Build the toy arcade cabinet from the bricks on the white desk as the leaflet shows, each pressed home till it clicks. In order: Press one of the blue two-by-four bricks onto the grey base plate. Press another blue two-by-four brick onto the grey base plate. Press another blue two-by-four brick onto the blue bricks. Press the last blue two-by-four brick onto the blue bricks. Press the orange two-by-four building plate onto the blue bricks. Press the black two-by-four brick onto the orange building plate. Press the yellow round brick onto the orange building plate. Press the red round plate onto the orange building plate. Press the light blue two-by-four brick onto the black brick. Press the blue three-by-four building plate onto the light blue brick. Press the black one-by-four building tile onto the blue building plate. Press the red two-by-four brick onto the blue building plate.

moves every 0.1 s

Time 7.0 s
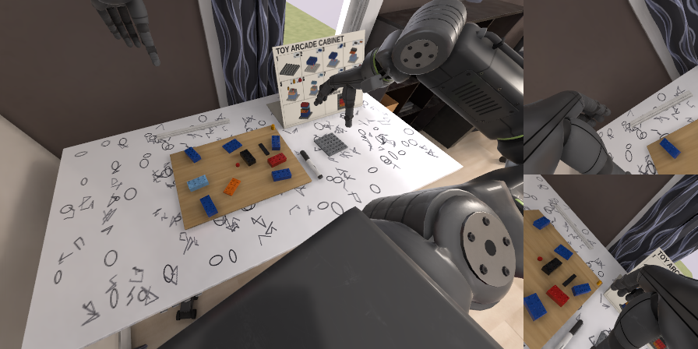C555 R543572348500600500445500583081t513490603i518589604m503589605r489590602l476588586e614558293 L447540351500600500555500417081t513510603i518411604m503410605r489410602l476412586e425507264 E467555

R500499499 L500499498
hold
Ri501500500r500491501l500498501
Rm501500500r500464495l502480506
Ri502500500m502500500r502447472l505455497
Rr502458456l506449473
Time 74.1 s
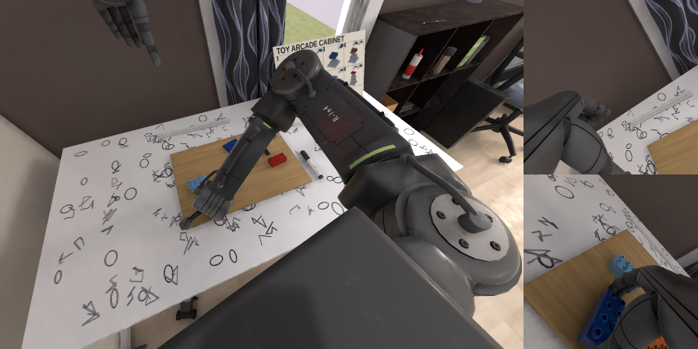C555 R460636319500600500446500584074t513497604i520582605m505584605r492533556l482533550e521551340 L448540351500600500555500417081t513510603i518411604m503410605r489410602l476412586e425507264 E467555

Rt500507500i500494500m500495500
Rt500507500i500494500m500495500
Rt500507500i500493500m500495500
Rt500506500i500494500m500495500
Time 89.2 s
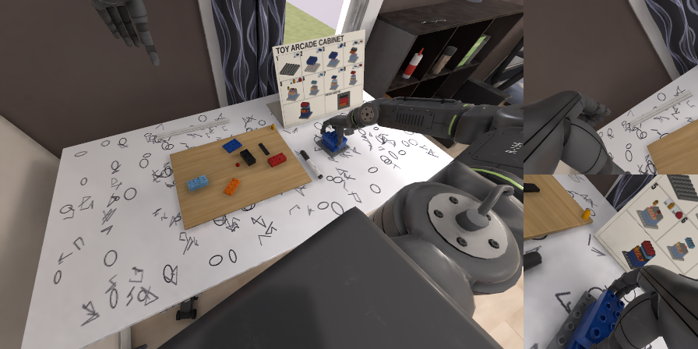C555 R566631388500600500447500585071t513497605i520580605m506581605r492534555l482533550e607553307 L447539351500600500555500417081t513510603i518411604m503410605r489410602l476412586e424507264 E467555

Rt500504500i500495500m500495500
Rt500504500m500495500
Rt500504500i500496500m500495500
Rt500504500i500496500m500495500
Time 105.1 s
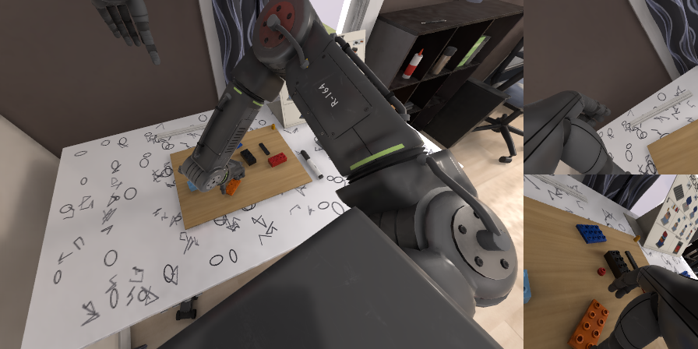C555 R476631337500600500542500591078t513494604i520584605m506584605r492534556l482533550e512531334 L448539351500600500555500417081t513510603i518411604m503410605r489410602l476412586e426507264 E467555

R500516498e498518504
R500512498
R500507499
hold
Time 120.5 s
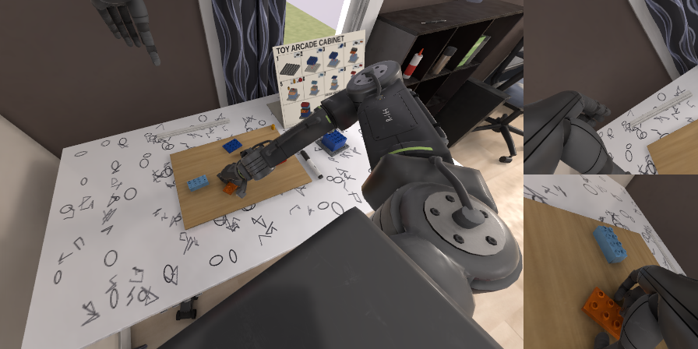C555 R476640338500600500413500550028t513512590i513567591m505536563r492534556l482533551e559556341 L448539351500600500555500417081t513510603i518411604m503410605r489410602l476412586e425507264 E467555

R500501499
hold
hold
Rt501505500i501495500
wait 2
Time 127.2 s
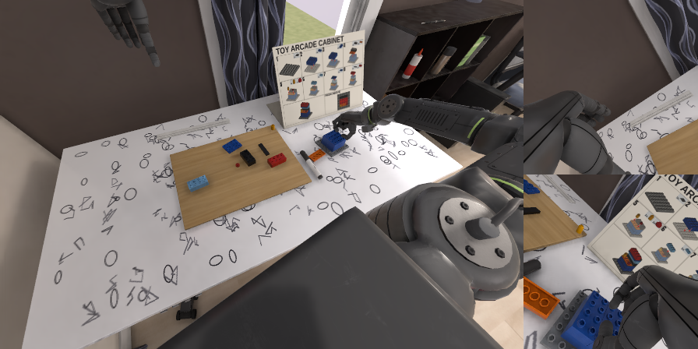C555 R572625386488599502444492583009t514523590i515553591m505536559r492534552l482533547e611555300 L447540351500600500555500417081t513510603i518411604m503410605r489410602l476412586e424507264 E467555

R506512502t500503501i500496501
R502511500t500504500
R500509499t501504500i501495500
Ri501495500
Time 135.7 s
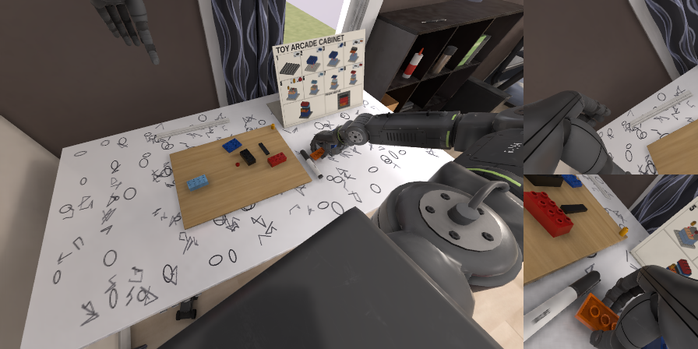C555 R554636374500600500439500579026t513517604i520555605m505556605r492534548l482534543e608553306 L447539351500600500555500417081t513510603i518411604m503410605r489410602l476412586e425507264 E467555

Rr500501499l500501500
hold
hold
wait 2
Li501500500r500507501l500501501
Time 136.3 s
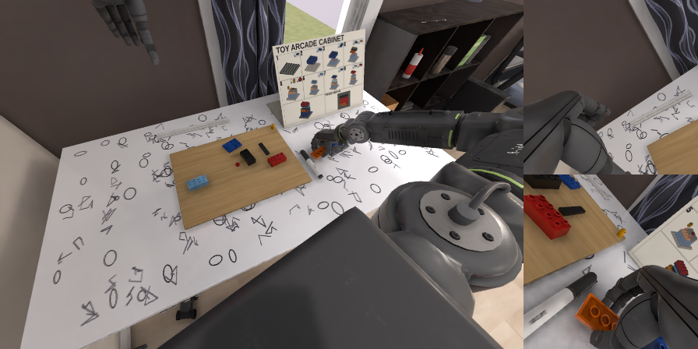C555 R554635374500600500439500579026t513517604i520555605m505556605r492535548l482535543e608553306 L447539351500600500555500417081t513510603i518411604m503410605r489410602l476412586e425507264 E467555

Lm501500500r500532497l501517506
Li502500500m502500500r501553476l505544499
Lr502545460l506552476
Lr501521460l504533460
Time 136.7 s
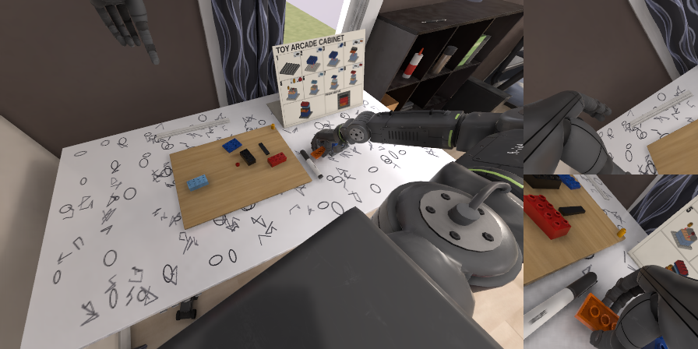C555 R554635374500600500439500579026t513517604i520555605m505556605r492535548l482535543e608553306 L447539351500600500555500417081t513510603i519411604m505410605r491456589l480446590e425507264 E467555

hold
Ll500499485
Lr500499497
R499498499 L499501497i500503501m500501500r500500498
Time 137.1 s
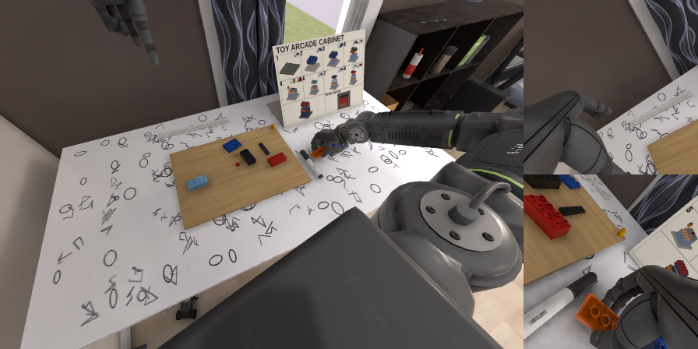C555 R554635374500600500439500579026t513517604i520555605m505556605r492535548l482535543e608553306 L447539351500600500555500417081t513511603i520411604m505410605r491466557l482467551e425507264 E467555

R499495499 L497504495500499499500t500489503i500508502m500506501r500500498l500500498e496497498
R498491498e501501497 L492510492499497497500t500498501i500503501m500502500r500500499l500500499e492496495
R497486497 L487515488498494493500t500492502i500504501m500505500e489495492
R495481497 L484519486496491489500t500502499i500498499m500501499r500500501e487497490
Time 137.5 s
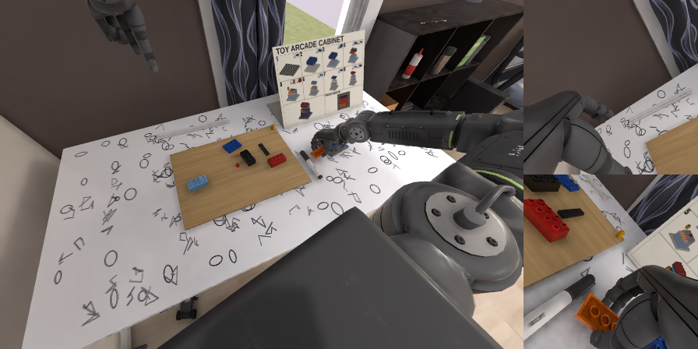C555 R553634374500600500439500579026t513517604i520555605m505556605r492535548l482535543e609554305 L445543349503600499558497418077t513505605i520416606m505414606r491466555l482467550e422506262 E467555

R494477497 L483520485495488485500e487499490
R491473496 L483520485494487484500t500503499m500499500e488499491
R487470494 L483519486494486483500i500499500e488500491
R482470491 L483518486494486483500e489500492
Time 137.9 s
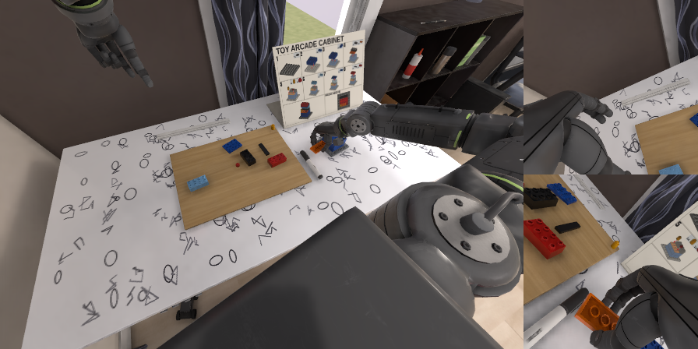C555 R551625373500600500439500579026t513517604i520555605m505555605r492535548l482535543e610554302 L441549344521598495567482428079t513506604i520415605m505415605r491466556l482467550e418505259 E467555

R476472489499500501500 L484516487494486483500
R470477487497500503500 L485516488494486484500
R465483485494501506500 L487515488494486484500
R462487483492502509500 L488516489494486484500e486509496
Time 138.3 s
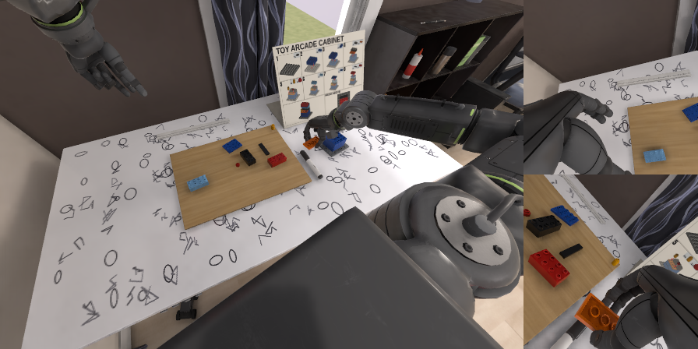C555 R542617370497600497440500580026t513517604i520555605m505555605r492535548l482535543e610554303 L436555341540591493572464441079t513506604i520415605m505415605r491466556l482467550e413507256 E467555

R460490482489503511500 L489514489494486484500e488505494
R461491483488503514500 L489514489494486484500
R463493485486503515500 L488514488494486484500e486508493
R466495487486503516500 L488515488494486483500
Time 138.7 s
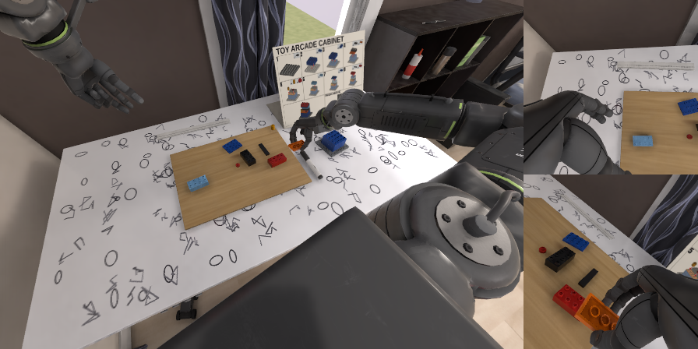C555 R529615364483597484442503581026t513517604i520555605m505555605r492535548l482535543e607553307 L434560337557582496572447456079t513506604i520415605m505415605r491466556l482467550e408510254 E467555

R467496488485503516500 L488515488495486483500
R468497488485504516500 L490516489495487483500
R469497488486504516500 L491517489494487483500
R471497487486504516500 L492518489494486484500
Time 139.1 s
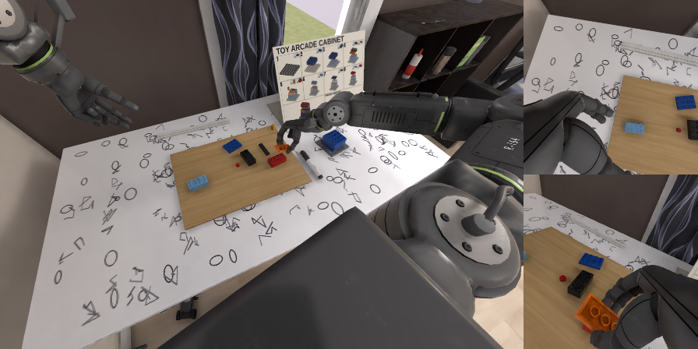C555 R517613359465588469445507583026t513517604i520555605m505555605r492535548l482535543e604552312 L431565334573569501566431471079t513506604i520415605m505415605r491466556l482467550e402515251 E467555

R473497487486503516500 L493518489494486484500
R472497487485503516500 L494518489494486484500
R472497487485504516500 L495518490494487483500
R470497487486504516500 L496518491494486483500
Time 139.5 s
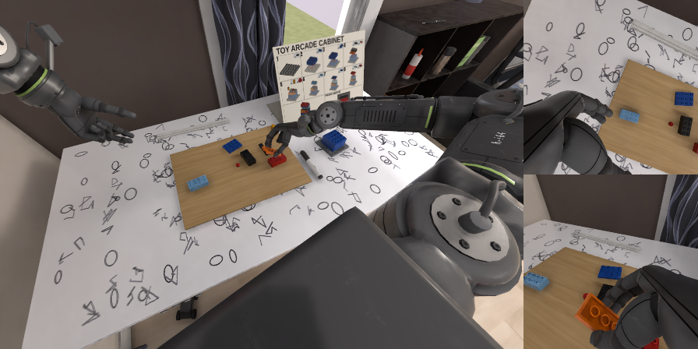C555 R507612355449574457446511583026t513517604i520555605m505555605r492535548l482535543e601553315 L429571331584554510555418486079t513506604i520415605m505415605r491466556l482467550e396521248 E467555

R471497489486504516500 L496519490494486483500
R470497489486504516500 L498519490495486484500
R471497489485504516500 L499519490495487484500
R470497488485504516500 L500520491495487484500
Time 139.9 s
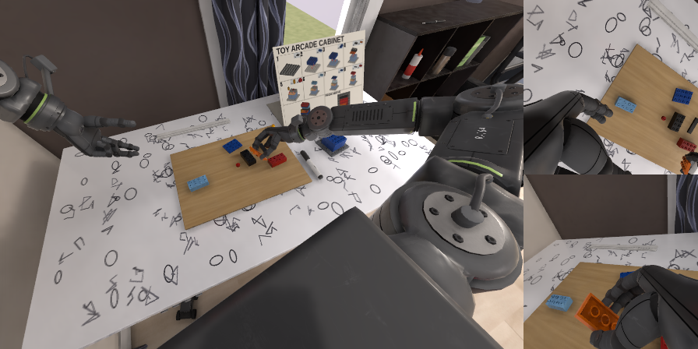C555 R497611351435556448447516584026t513517604i520555605m505555605r492535548l482535543e597554320 L429577329590538521539408499079t513506604i520415605m505415605r491466556l482467550e391527244 E467555

R470497486485504516500 L502521491494486483500e486528489
R468497485486504516500 L504521491494486483500
R467497483486504516500 L506521491494486483500
R465498482486504516500 L509522491494486484500
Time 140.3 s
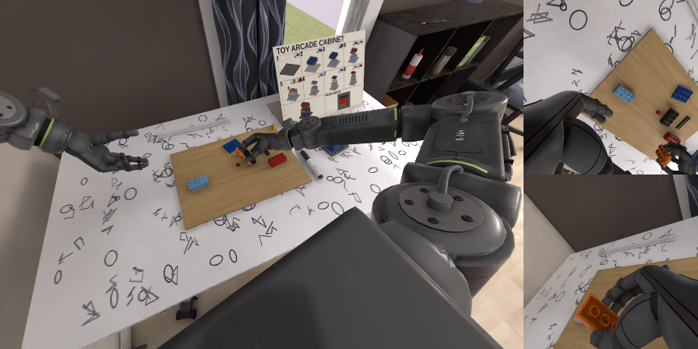C555 R486609346425534444447520583026t513517604i520555605m505555605r492535548l482535543e594560323 L430583327591522534520403510079t513506604i520415605m505415605r491466556l482467550e387535240 E467555

R465499481485504516500 L511523492494486484500e490531489
R465500482486504515500 L514524493494486484500
R466499484487504514500 L516525494494487483500e492540490
R467497485490503512500e481544493 L518528495495488485500
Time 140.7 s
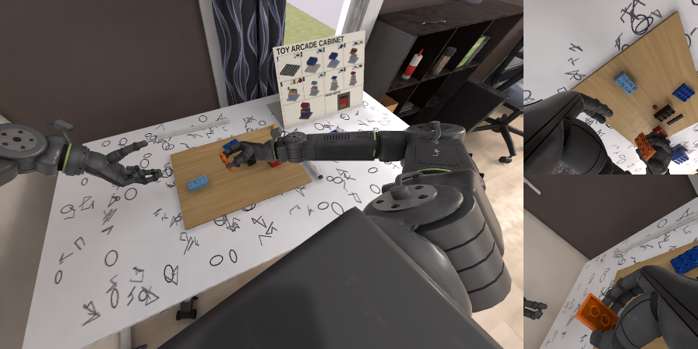C555 R474609341419511443447525581026t513517604i520555605m505555605r492535548l482535543e589577322 L434591326588508547499402519079t513506604i520415605m505415605r491466556l482467550e384546236 E467555

R469496487492502509500 L521532494496490488500
R473495488495502506500 L522533494498493492500
R478497489 L521532494
R483497489 L517527495
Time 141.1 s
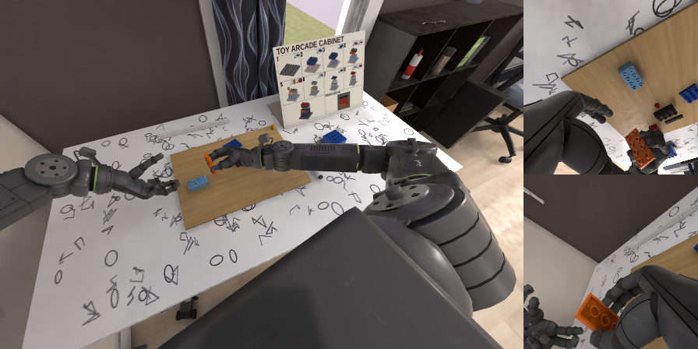C555 R465607337417500444446526580026t513517604i520555605m505555605r492535548l482535543e583586321 L441601325583500555486403522079t513506604i520415605m505415605r491466556l482467550e383555235 E467555

R487498491e491507503 L513521496
R492498494 L509513497
L505507498
hold
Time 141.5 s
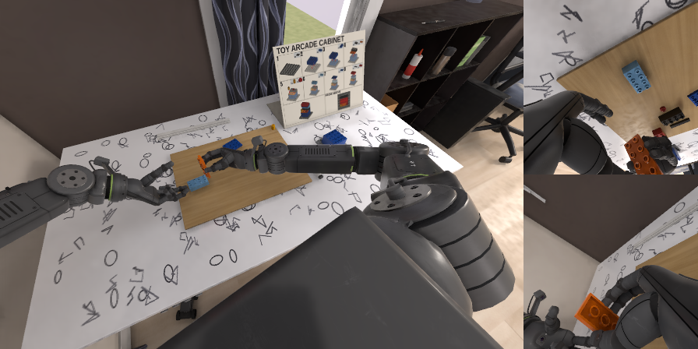C555 R461607335417500445447526580026t513517604i520555605m505555605r492535548l482535543e581587322 L445607324583500555486403521079t513506604i520415605m505415605r491466556l482467550e384558236 E467555

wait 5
L500499498
hold
hold
Rt501523493i498488496m500489496r499501499
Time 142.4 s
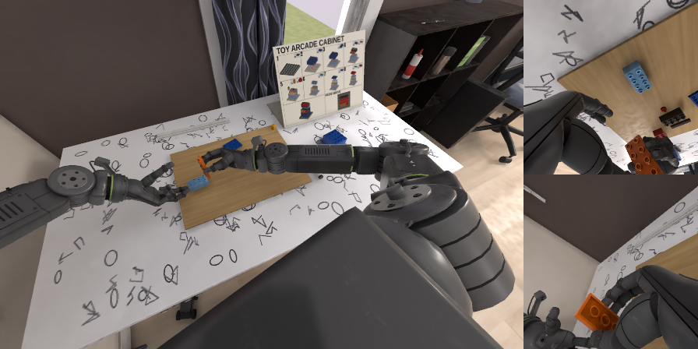C555 R461607335417500445447526580026t513517604i520555605m505555605r492535548l482535543e581587322 L445607324583500555486403521079t513506604i520415605m505415605r491466556l482467550e384558236 E467555

hold
hold
L502499500
L503499501
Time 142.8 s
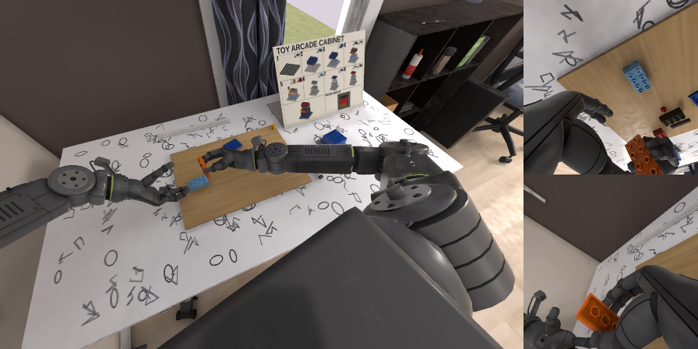C555 R461607335417500445447526580026t512517604i519555605m505556605r491536547l482535543e581587322 L445607324583500555486403521079t513506604i520415605m505415605r491466556l482467550e384558236 E467555

L505499502
L507499503
L510499504
L513499505
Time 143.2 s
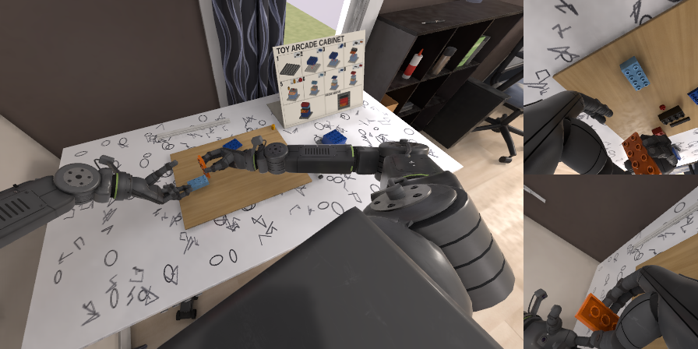C555 R461607335417500445447526580026t512517604i519555605m505556605r491536547l482535543e581587322 L447607325583500555486403521079t513506604i520415605m505415605r491466556l482467550e385558238 E467555

L515499506
L517498507
L518498508
L519498509
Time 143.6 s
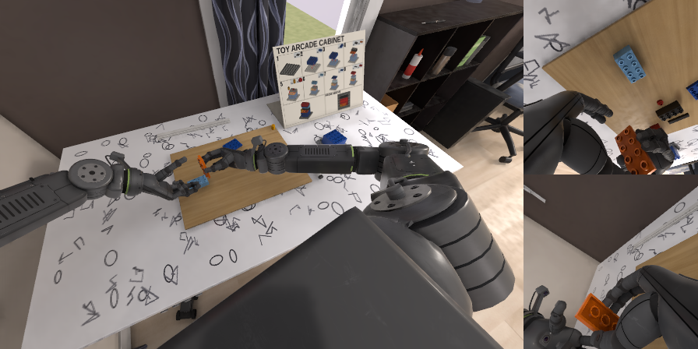C555 R461607335417500445447526580026t512517604i519555605m505556605r491536547l482535543e581587322 L453606328583500555486403521079t513506604i520415605m505415605r491466556l482467550e387558242 E467555

L517499509
L516499508
L513499507
L510499506
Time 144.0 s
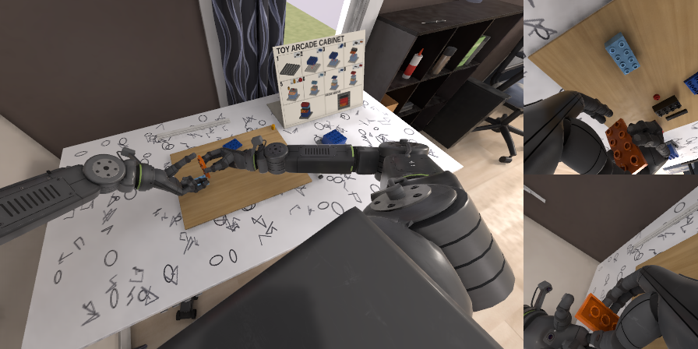C555 R461607335417500445447526580026t512517604i519555605m505556605r491536547l482535543e581587322 L458606331583500555486403521079t513506604i520415605m505415605r491466556l482467550e389558246 E467555

L507499504
L505499502
L503499501
hold
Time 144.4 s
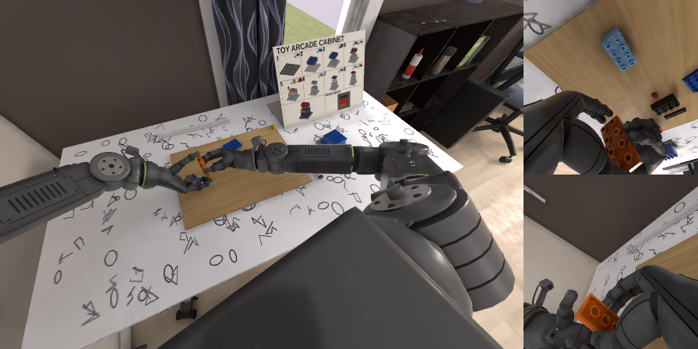C555 R461607335417500445447526580026t512517604i519555605m505556605r491536547l482535543e581587322 L459606332583500555486403522079t513506604i520415605m505415605r491466556l482467550e390558248 E467555

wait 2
Lt500496500i500503500m500503500
L501499500t500494500i500505500m500505500
Li500505500m500505500
Lt500495500i500505500m500505500
